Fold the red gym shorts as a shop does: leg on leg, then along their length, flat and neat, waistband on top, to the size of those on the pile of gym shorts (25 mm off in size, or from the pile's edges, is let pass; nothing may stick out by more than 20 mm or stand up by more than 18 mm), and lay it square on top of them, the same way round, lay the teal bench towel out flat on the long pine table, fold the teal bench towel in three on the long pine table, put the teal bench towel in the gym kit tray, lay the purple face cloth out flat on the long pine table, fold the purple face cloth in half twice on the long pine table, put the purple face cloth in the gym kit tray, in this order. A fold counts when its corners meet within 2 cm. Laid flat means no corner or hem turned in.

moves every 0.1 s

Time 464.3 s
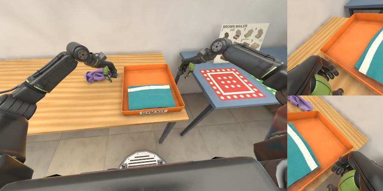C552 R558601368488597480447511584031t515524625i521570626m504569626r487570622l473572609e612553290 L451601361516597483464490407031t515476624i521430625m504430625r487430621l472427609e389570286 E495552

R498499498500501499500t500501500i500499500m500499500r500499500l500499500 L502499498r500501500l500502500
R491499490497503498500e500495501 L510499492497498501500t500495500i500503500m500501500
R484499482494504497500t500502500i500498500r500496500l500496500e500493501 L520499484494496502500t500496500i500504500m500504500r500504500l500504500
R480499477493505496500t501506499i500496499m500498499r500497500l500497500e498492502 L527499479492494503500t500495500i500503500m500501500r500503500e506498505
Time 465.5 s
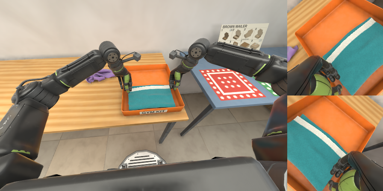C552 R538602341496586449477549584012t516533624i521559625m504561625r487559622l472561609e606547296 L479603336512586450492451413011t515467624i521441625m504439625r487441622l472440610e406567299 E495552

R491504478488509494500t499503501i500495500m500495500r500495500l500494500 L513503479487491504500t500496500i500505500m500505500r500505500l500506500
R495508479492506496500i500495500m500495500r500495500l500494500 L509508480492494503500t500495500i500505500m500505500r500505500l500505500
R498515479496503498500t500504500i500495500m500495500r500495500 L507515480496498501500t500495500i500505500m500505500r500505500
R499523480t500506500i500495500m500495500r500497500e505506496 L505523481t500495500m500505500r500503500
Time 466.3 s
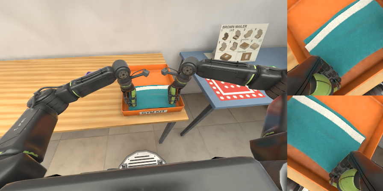C552 R536618327496579439489560579000t515541625i521551626m504551625r487551622l472553609e606552296 L485618322513579440501440420000t515458624i521449625m504449624r487449622l472447610e409576298 E495552

R499513498t501509497 L499513497t501496499i500503499m500501500
R499511498t501504499i499497499m500499500 L499511498
R499509498500500499500t501502499 L499509499
R500507499i499498499 L499507499t501497499i500503499
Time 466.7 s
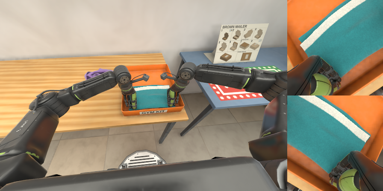C552 R536623327496579439489560579000t515541624i521551626m504550625r487551622l472553609e606554297 L485623322513579440501440420000t515458624i521449626m504450625r487449622l472447610e409579297 E495552

R500506499t501511496i499491497m500497499r500496500l500496500 L499506499t501493498i499506498m500501500r500504500l501504500
R499504499t502519493i499487495m500495498 L500504499t502486495i499510497m500503499
R499502499t503520492i499486495l501497500 L500502499t503480492i498513495m500505498
Rt503519492m501496498 Lt503481492
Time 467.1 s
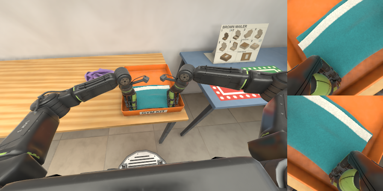C552 R536626327496579439489560579000t514543624i521550626m503548625r487547622l472549609e606555297 L485625322513579440501440420000t514456624i522449626m504451625r488453621l473451610e409580296 E495552

R500500499 L499500499m501504498
Rt503519492i498488495m501495498
hold
hold
Rm500495497
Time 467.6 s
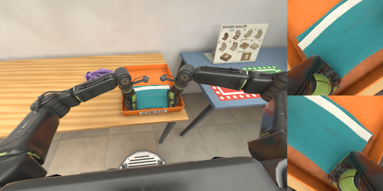C552 R536626327496579439489560579000t514544624i524546624m504548625r487547622l473549609e606555297 L485625322513579440501440420000t514456623i520449626m504451625r488454621l473451610e409580296 E495552

L499500500
R499499501 L499500504e500496502
R499499504 L499499507
R499499505 L499499508
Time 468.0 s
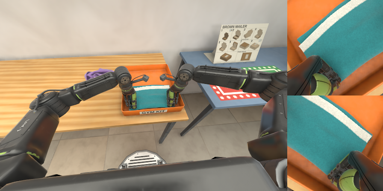C552 R536626328496579439489560579000t514545623i524546624m503548625r487547622l473549609e605555297 L484625324513579440501440420000t514456623i520449626m504451625r488453621l473451610e409579297 E495552

R499499504 L499499507
R499499503 L499499506
R500499503 L499499506
R500499503 L499499505
